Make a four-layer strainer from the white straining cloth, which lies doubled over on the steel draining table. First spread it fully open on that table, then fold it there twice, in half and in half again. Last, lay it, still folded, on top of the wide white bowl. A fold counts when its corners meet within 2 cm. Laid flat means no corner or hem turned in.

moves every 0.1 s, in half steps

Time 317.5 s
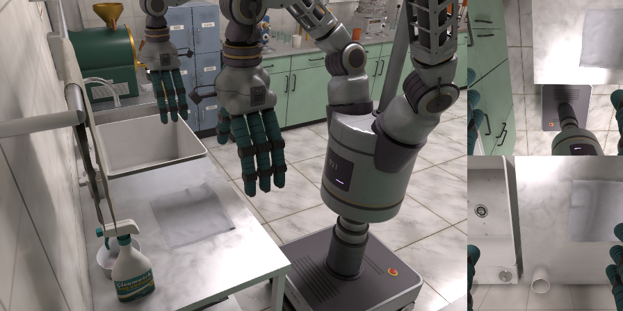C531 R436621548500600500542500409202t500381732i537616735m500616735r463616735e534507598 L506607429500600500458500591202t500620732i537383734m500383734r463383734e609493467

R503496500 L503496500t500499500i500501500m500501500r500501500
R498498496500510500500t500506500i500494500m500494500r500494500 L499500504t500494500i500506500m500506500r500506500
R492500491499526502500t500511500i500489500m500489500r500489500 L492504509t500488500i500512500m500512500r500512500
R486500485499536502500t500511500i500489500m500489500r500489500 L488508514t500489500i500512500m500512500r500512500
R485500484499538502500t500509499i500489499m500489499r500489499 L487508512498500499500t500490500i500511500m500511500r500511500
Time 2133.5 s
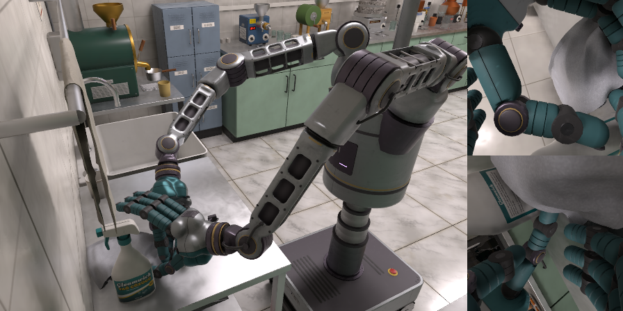C531 R453691428511555417525579556060t500454732i537540734m500542735r463543734e501600587 L436676430411530533521594472202t500617732i537386735m500386735r463386735e574558425

R499502492i500507501
R499502492
R502502491
R501502493i500507502
R501502493i500507502
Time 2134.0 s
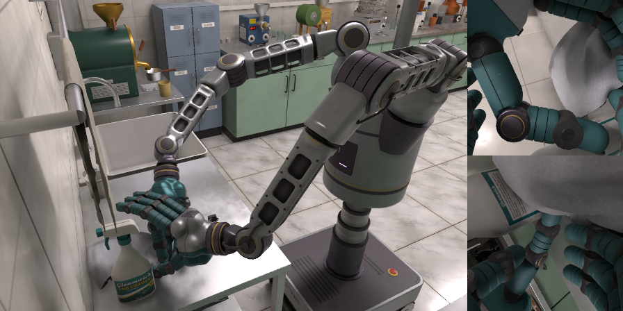C531 R452691427511556418525579556060t500454732i537542735m500542735r463543734e501600585 L436676430411530533521594472202t500617732i537386735m500386735r463386735e574558425

Ri500507502
hold
Ri500506501
R501504498
Ri500506500
hold
R503500500
R502496501
R502492504
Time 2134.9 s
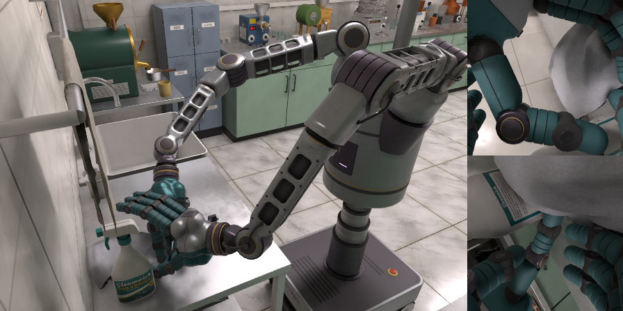C531 R452691426510556418525579556060t500454732i537543735m500542735r463543734e501600584 L436676429411530533521594472202t500616732i537386735m500386735r463386735e574558425

R503490508 Lt500505498
R504488514
R506488518i500502500
R507490525i500498500
R511492530i500496499
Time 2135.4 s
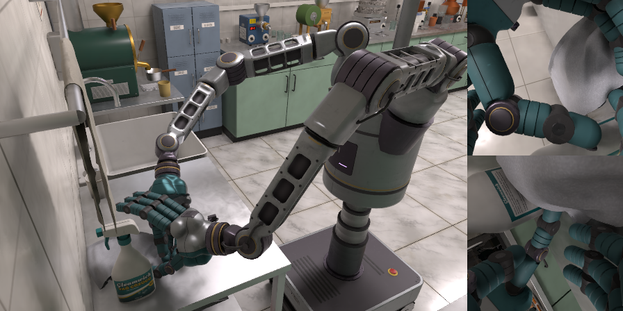C531 R453689430511554417525580555060t500454732i537548735m500542735r463543734e500599590 L435676429411530534521594472202t500616732i537386735m500386735r463386735e574558425

R508492536i500495499
R508494536 Lt500505497
R505496525i500498500
hold
Lt500505498
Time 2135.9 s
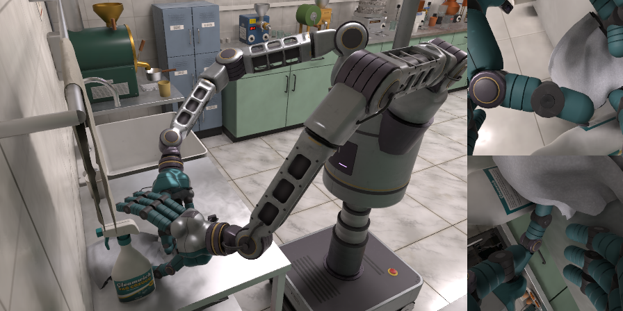C531 R454689436510554416525580555060t500454732i537543734m500542735r463543734e500598597 L435676430411530534521594472202t500617731i537386735m500386735r463386735e574558425

hold
R503496503t500503500i500498500m500497500r500498500
R504500511502496501500t500508500i500492500m500491500r500492500 L503500503502500501500t500505499
R504504520503494503500t500512500i500488500m500488500r500488500 L504500501503500503500
R503506524503494503500t500512500i500488500m500488500r500488500e501514498 L506502500505500504500
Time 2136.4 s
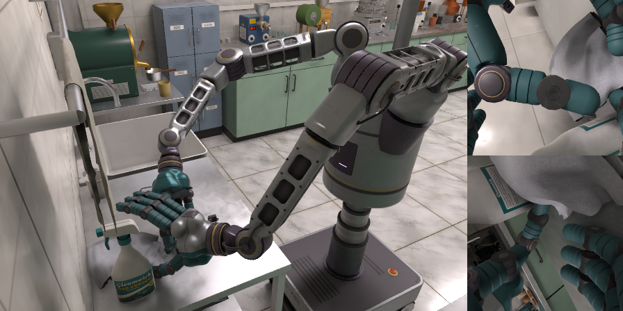C531 R455689438512555417523579556046t500461732i537536734m500535735r463536734e500597597 L436676429411529534521594473202t500617732i537386735m500386735r463386735e574558425

R506506524503492503500t500512500i500488500m500488500r500488500 L507502501503502505500
R506506521503492503500t500512500i500488500m500488500r500488500
R504504517503490503500t500501500i500499500m500499500r500499500 L506502500503500505500
R505504515503490503500t500504499i500498499m500498499r500498499 L506500500505500504500
R505504512506490502500t500504500i500496500m500497500r500496500 L507502498505500504500
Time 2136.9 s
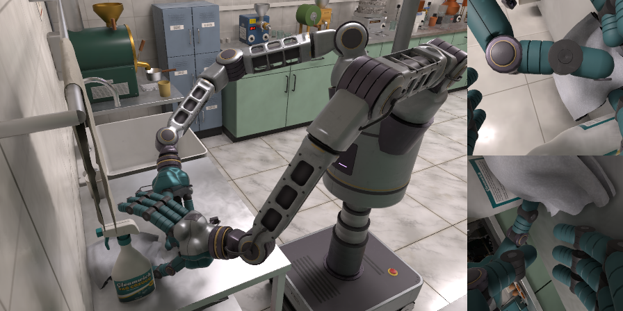C531 R456692443517557420517578560024t500472732i537525734m500524735r463525734e500598598 L437676429410526535517595474202t500616732i537386735m500386735r463386735e575561423

R504502511505490504500i500496500m500495500r500496500 L506500500503502505500
R503500508505490504500t500504500i500496500r500496500 L506500500
R501504508505490504500t500501500i500499500m500499500r500499500 L506502500505500504500
R499500504505490504500t500504498i500498499m500498499r500498499 L506500500505500504500
R502500501505490504500t500501500i500501500m500499500r500501500 L507502501503500505500
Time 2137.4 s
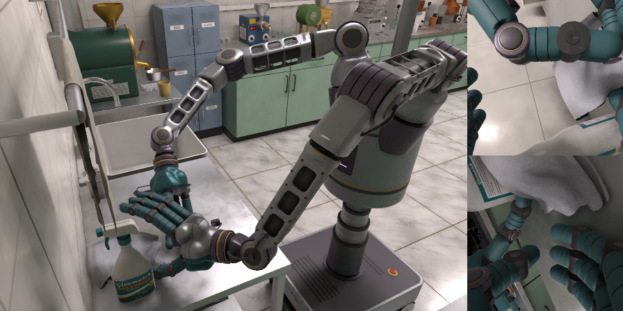C531 R456694446522561424508577564014t500477731i537520734m500520734r463520734e500597595 L437676428409522536514596476202t500617732i537386735m500386735r463386735e576563422

R503500500506490505500t500503500i500499500m500498500r500499500 L507502501
R502500501506488505500t500504499i500498500m500497499r500498500 L506502500502500504500
R501498498505488507500 L506500500505502504500
R501500498505488507500t500498501i500499501m500501501r500500501 L506500500505502504500
R503500497505486507500m500502501r500501501 L506500500
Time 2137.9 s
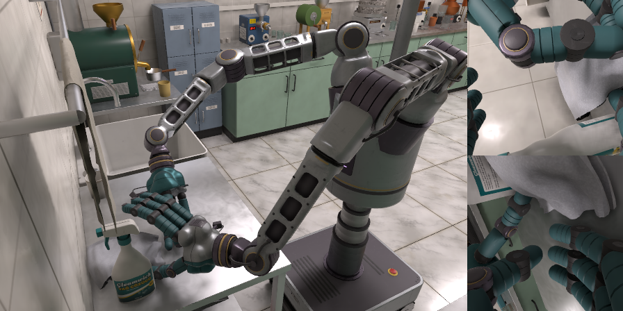C531 R456694445527565429498574567008t500481730i537519734m500517734r463519734e500596587 L438676428409519537511597478202t500616732i537386735m500386735r463386735e577566421

R501498496505486507500 L504500501502500504500
R502498494506486505500m500501500 L504500501502500504500
R505498494508486507500 L506500500503500505500
R505498494506486508500 L506500500
R504496495
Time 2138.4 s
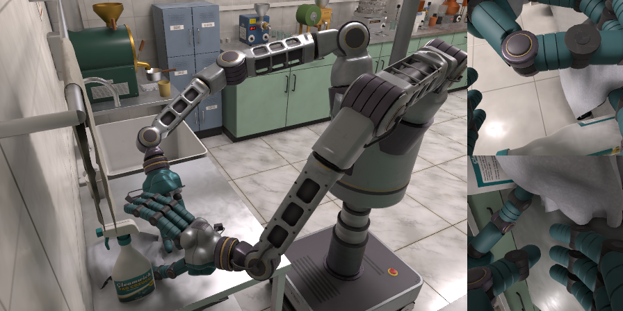C531 R457695444532570436485570569013t500478732i537519735m500519735r463519735e501595577 L439676427409515537508597479202t500617732i537386735m500386735r463386735e577569420

L503500503
hold
hold
R502496489
R504494474
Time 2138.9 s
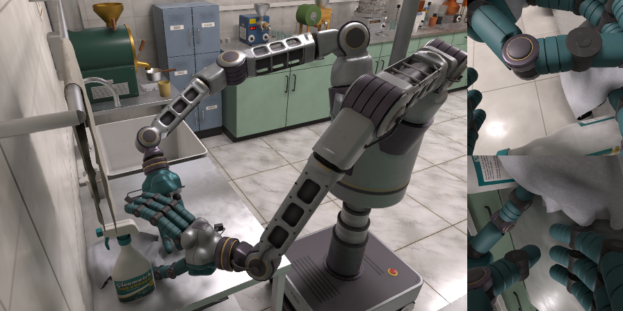C531 R457695443532571437483570570013t500478732i537519735m500519735r463520735e501595575 L439676427408515537508597479202t500617732i537386735m500386735r463386735e578569420

R505496464
R499498467 L503500500
R497502473
R493502481
R494504489 L503500503
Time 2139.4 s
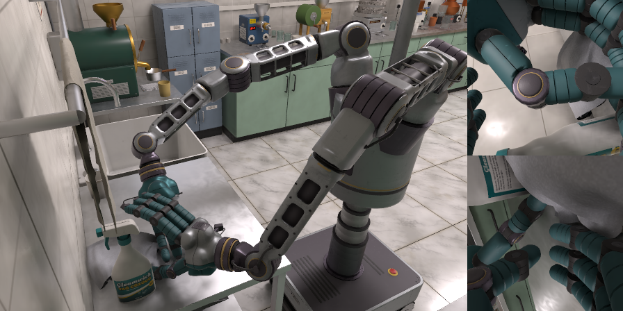C531 R456696435533571437483570570013t500478732i537519735m500519735r463520735e505598563 L439676427408515537508598479202t500617732i537386735m500386735r463386735e577569420

R497504495
R500504500
R500502503
hold
R503500503
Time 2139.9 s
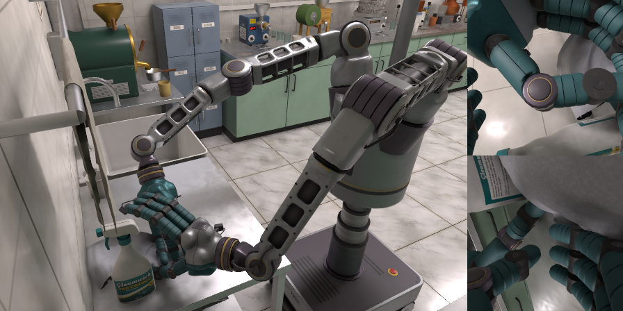C531 R455697434532571437483570570013t500478732i537518735m500519735r463520735e506599560 L439676427408515537507598479202t500617732i537386735m500386735r463386735e578569420

R503500503
Ri500501500
Ri500502500 Lt500504498
Ri500503500
hold
Ri500504501
Ri500505501 Lt500505498
hold
R503498503i500505501
R503498500i500505502
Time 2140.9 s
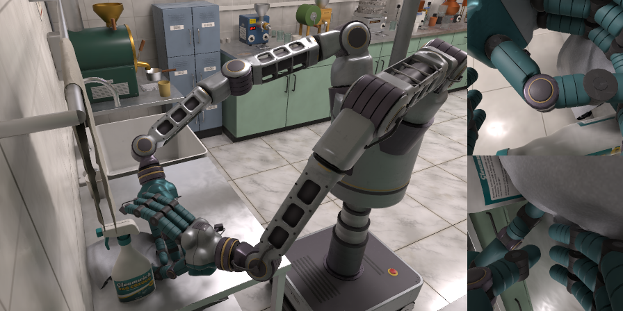C531 R455698433532571437483570570013t500478732i537518734m500519735r463520735e506599560 L439676427408515537507598479202t500616732i537386735m500386735r463386735e578569420

R503498497i500506502
R503500497
R504500495
R504500495
R504500495
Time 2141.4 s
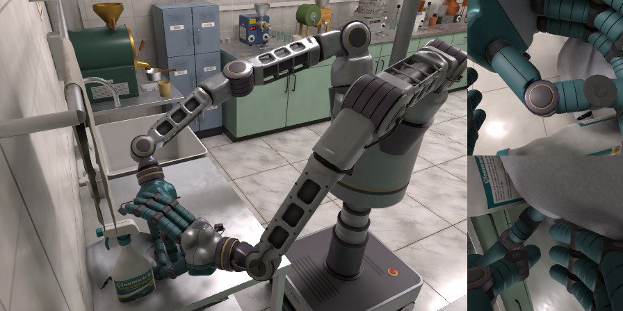C531 R454698432531571437483569570013t500478732i537519734m500519735r463520735e507600557 L439676428408515537507598479202t500617732i537386735m500386735r463386735e577569420

R503500497
R501500498
R503500500
hold
Ri500505502
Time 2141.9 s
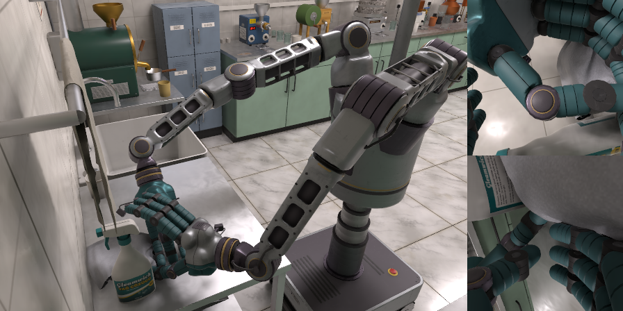C531 R454698431531571437483569570013t500478732i537519734m500519735r463520735e509600554 L439676427408515537507598479202t500616732i537386735m500386735r463386735e577569420

hold
hold
R505500504
R502500504
R497500503 Lt500504499
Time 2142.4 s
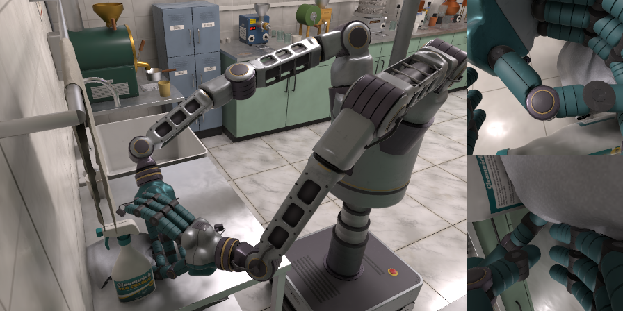C531 R453698431531571437483569570013t500478732i537519735m500519735r463520735e509601553 L439676427408515537507598479202t500616732i537386735m500386735r463386735e578569420

R498500506
R502500507e546536423
R503500508e549532426 L502500501
R511504509i500502500 Lt500505498
Ri500501500
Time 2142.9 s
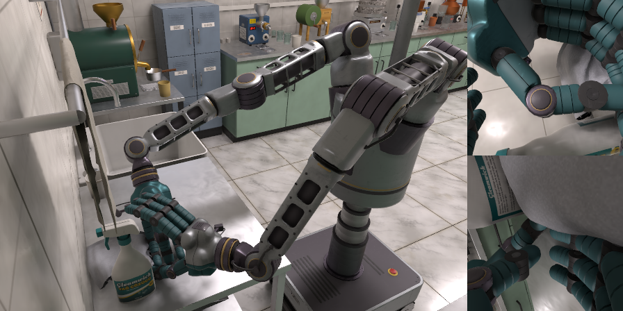C531 R451698431532571437483570570013t500478732i537519735m500519735r463520735e517605540 L439676427409515537508598479201t500616732i537386735m500386735r463386735e577569420

R512500508e499506504
Re496506507
Ri500504501
hold
hold
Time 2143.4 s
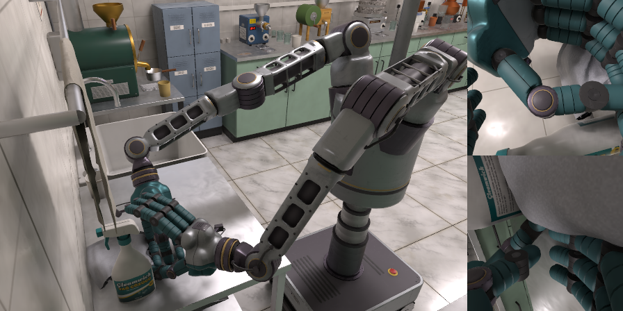C531 R450698431531571437483569570013t500478732i537518734m500519735r463520735e516605540 L439676427408515537507598479201t500616732i537386735m500386735r463386735e577569420

Re499506507 L502496501
Ri500505502 L503492500t500506498
Ri500506502 L503490500
L506490500
L507492498t500503499
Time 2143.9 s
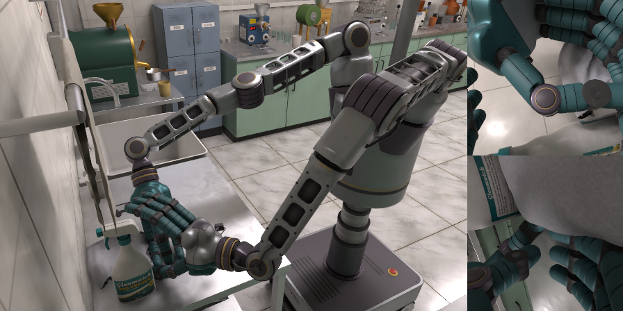C531 R450698430531571437483569570013t500478732i537518734m500519735r463520735e516605541 L440675427408515537508598479202t500620731i537386735m500386735r463386735e578568420

L508492497t500501499
Ri500506502 L510494495t500499500
R513498509 L512492495t500497501
Ri500507502e503508503 L518492492t500497501
L522490490t500497501
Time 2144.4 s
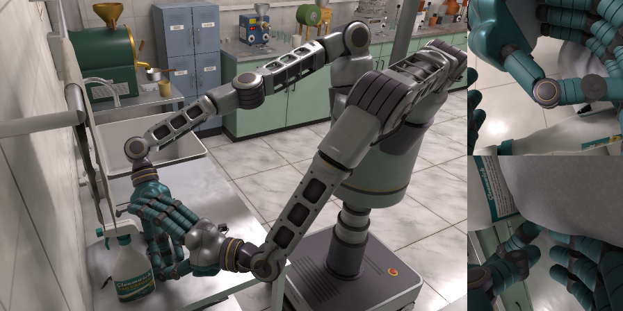C531 R450698430531571437483569570013t500478732i537518735m500519735r463520735e516605541 L443674425408515537508598480202t500619731i537386735m500386735r463386735e579566418

L529488488
L537488485
Re503508503 L552488476
L566488467
L578488462
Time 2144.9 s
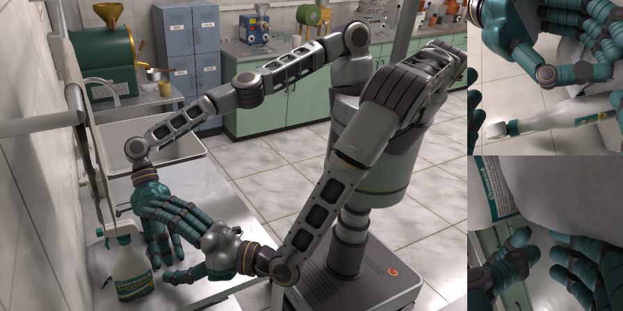C531 R450698430531571437483569570013t500478732i537519735m500519735r463520735e516605541 L454672419408515536508597479202t500617731i537386735m500386735r463386735e586561414

Ri500507502 L578490462
L552492476502504501500
Re500506506
Ri500507501
R511500512
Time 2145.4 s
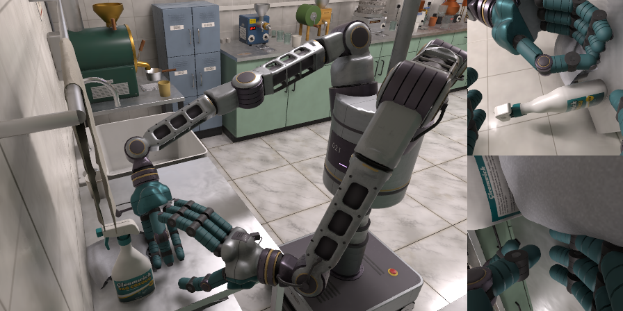C531 R450698430531571437482569570013t500478732i537519735m500519735r463520735e515605542 L465671413409515538508598480202t500617731i537386735m500386735r463386735e591559410

hold
R513498509
L500496503
hold
Ri500508503 L499496504
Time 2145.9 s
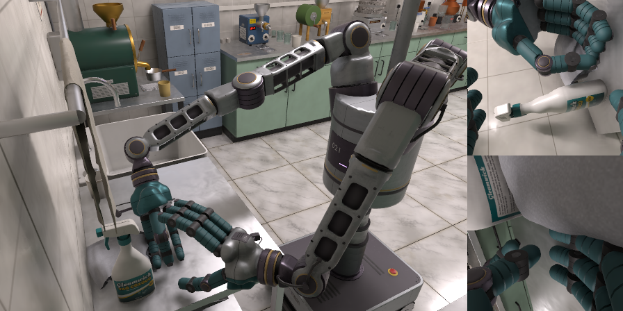C531 R450698430531571437483569570013t500478732i537519734m500519735r463520735e516605541 L465671413409515538507598480202t500617731i537386735m500386735r463386735e591559410

L498496506
hold
hold
hold
R513498509e497506513
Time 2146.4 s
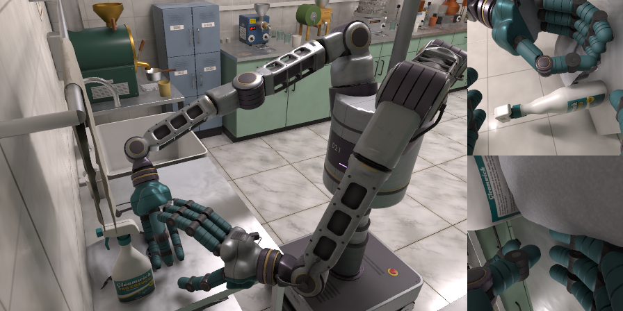C531 R450698430531571437483569570013t500478732i537519735m500519735r463520735e516605541 L465671413409515538507598480202t500617731i537386735m500386735r463386735e591559410

R513496509e492504522
R512492510
R512490510 L500496503
R512486510
R513484509i500504501
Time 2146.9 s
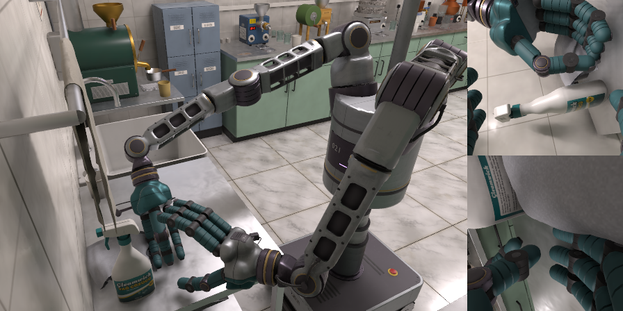C531 R451697430532571437483569570013t500478732i537525736m500519735r463520735e513604546 L464671413409515538507598480202t500617731i537386735m500386735r463386735e591559410

R511480512i500501500
R511474509i500498499
R509470511i500495499
R509468508i500495499
R511468512i500496499
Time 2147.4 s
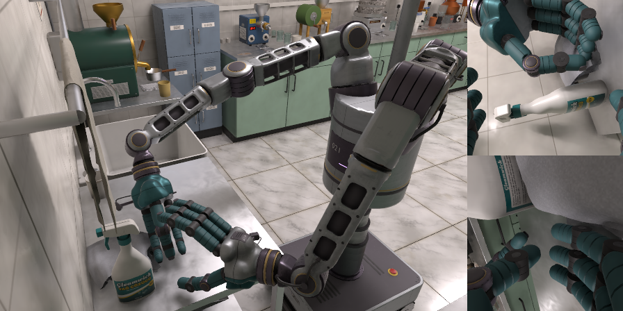C531 R452691431532571437483569570013t500478732i537521735m500519735r463520735e508599556 L464671413409515538507598480202t500617731i537386735m500386735r463386735e591559410

R514466515
R516466524
R518466531
R520468547
R523470562e483488581
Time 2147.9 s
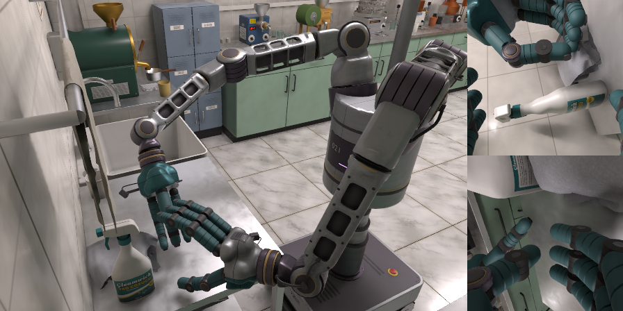C531 R457684439531571437483569570013t500478732i537520735m500519735r463520735e501591573 L464671413409515538507598480202t500617731i537386735m500386735r463386735e591559410

R523474581
R524476592
R520478599
R517480602e498492588
R514484602e505500586
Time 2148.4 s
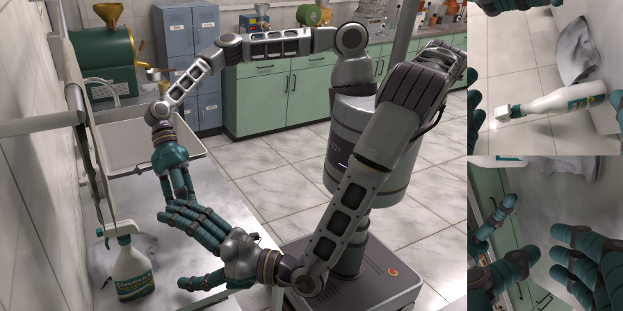C531 R462679462530571436483569570013t500478732i537520735m500519735r463520735e498584603 L464671413409515538507598480202t500617731i537386735m500386735r463386735e591559410

R509488593
R504492559
R502496523
hold
L503498500
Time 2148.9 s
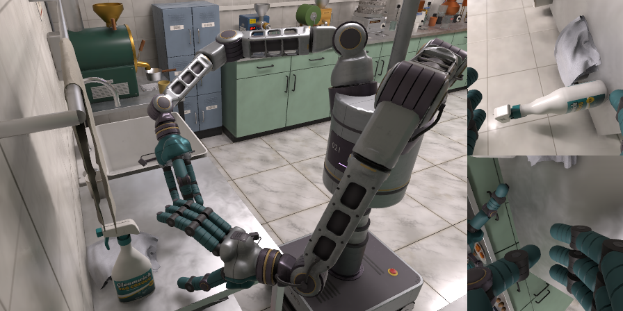C531 R463678472531571436484570570013t500478732i537520735m500519735r463520735e499583614 L464671414409515538508598480202t500617731i537386735m500386735r463386735e591559410

R502496501 L503496503498498499500t500496501i500502500m500502500r500503500
L498502511494496495500t500491501i500508500m500508500r500508500
L493506523488494490500t500488500i500511500m500511500r500512500
R500496503 L491510529485492487500t500490500i500511500m500511500r500511500
L492510528485490484500t500492499i500510499m500510499r500511499
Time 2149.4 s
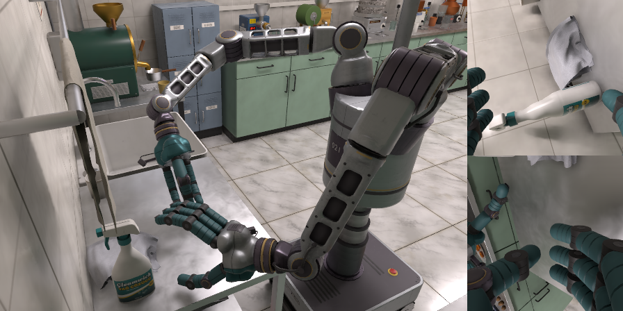C531 R463678473532571437483570570013t500478732i537520735m500519735r463520735e499583614 L463674417408524532515595472177t500605732i537399735m500399735r463400735e589553412

L492510525485492484500t500494500i500510500m500510500r500511500
L492510525486492485500t500494500i500511500m500511500r500510500
L492510525486492485500t500493500i500505500m500505500r500505500
L493510526486492485500t500492500i500504500m500504500r500504500
L493508523486494485500i500499500m500499500r500500499
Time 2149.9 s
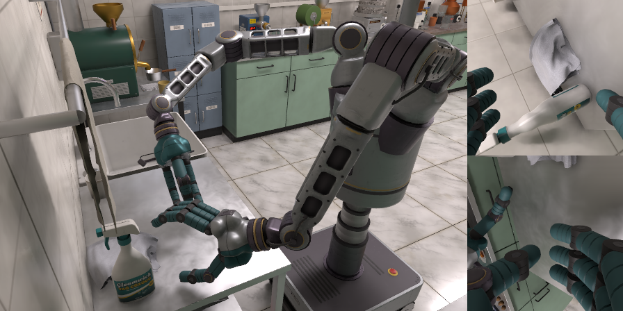C531 R463678473532571437483570570013t500478732i537520735m500519735r463520735e499583614 L460678423410539521529588462156t500595732i537410735m500410735r463411735e585543419

L492508522486494485500t500501500i500502500m500502500r500503500
L490508521488490487500t500501500
R503496500 L490508521492486488500t500495500i500507500m500507500r500508501
L489506519492486488500t500489499i500511500m500511500r500512500
L489506519492488488500t500487499i500511500m500511500r500512500
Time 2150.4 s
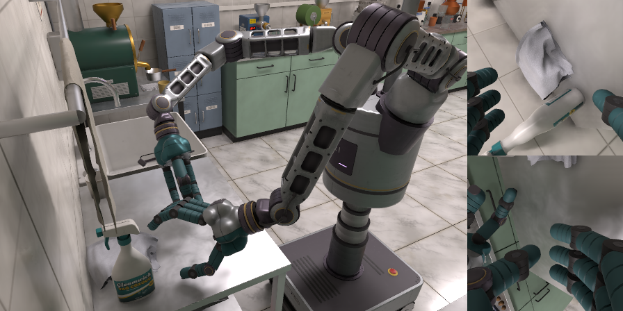C531 R463678472532571437483570570013t500478732i537520735m500519735r463520735e499583614 L457681427414550508542580458141t500588732i537419735m500418735r463421735e578536428

L488506516493486486500t500490500i500511500m500512500r500504500
L487508515495486488500t500493500i500505500m500505500r500505500
L483506514494486489500t500494500i500505500m500505500
L484506512494488489500t500492500
L482504511492488488500t500501500i500503500m500503500
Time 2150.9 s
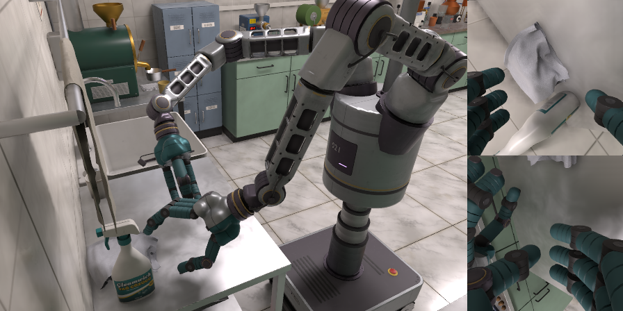C531 R463678473532571437483570570013t500478732i537520735m500519735r463520735e499583614 L454685430419559497555574460122t500578732i537427735m500427735r463428735e570531440

L482502508492486488500t500501500m500501500
L481502510494486489500t500501500i500500499
L484502510492488491500t500496500i500501500m500502500r500502500
L490502505494492495500t500497500m500501500r500501500
L497498503497496497500
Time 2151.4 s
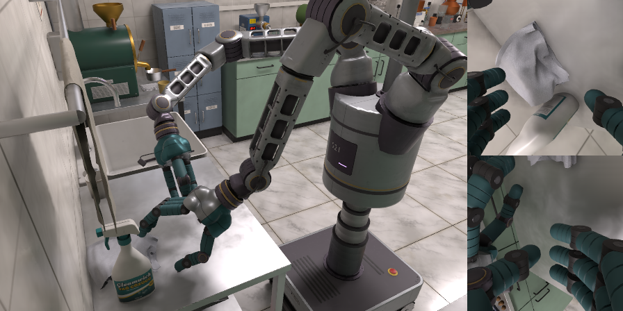C531 R463678473532571437483570570013t500478732i537520735m500519735r463520735e499583614 L450687432424564487563567462120t500577732i537429735m500429735r463429735e562528454

Lt500496500i500502500m500502500r500502500
Lt500499500i500499500m500500499r500501500
Lt500498500i500499500m500499500r500499500
Lr500499500
L503496500
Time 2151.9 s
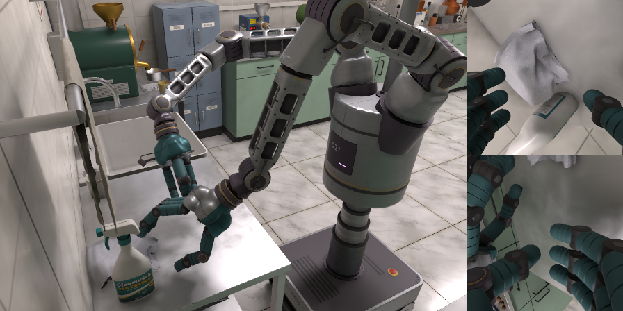C531 R463678473532571437483570570013t500478732i537520735m500519735r463520735e499583614 L450687432424564487564567462118t500575732i537428735m500428735r463429735e561528455

L505496497
hold
hold
hold
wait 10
L487496502498494499500
